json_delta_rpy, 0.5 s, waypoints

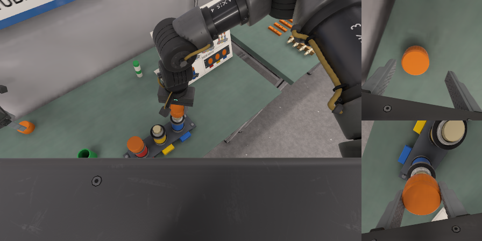R 400 14 181, 1 0 -100, 14 99 0, 53. L 393 698 79, 0 -1 -100, -61 -79 1, 80. Base. Camera 110 1 719, 41 0 -91, 0 -100 0

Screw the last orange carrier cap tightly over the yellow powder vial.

{"right": {"position": {"x": -4.0, "y": 0.0, "z": -2.0}, "rotation": {"roll": -0.1, "pitch": 0.2, "yaw": 0.4}, "grip": 0.39}, "left": {"position": {"x": 2.0, "y": 14.0, "z": -22.0}, "rotation": {"roll": 0.5, "pitch": 0.3, "yaw": -0.5}}}
